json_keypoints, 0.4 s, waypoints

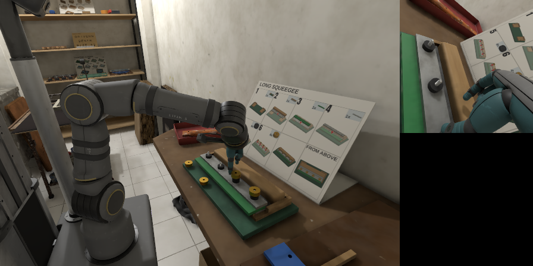R 445 -12 929, -1 0 -100, 64 77 -1, 31, tips 17 8 105, 13 66 105, 6 37 63. Base. Camera 204 -505 1280, 25 88 -40, 96 -29 -5
{"arm": {"points": [445.9, -12.1, 1049.4, 428.7, -31.7, 929.6, 461.3, 7.3, 929.3], "thumb": [17.5, 8.1, 104.5], "index": [12.6, 66.1, 105.1], "middle": [5.5, 36.9, 62.6]}, "base": [0.0, 0.0, 0.000]}

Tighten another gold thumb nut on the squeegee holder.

{"arm": {"points": [459.1, -40.0, 1048.6, 445.2, -57.5, 928.6, 473.5, -23.3, 928.6], "thumb": [9.9, 14.8, 104.5], "index": [12.7, 66.0, 105.0], "middle": [5.5, 36.6, 62.2]}, "base": [-0.1, -0.1, 0.000]}
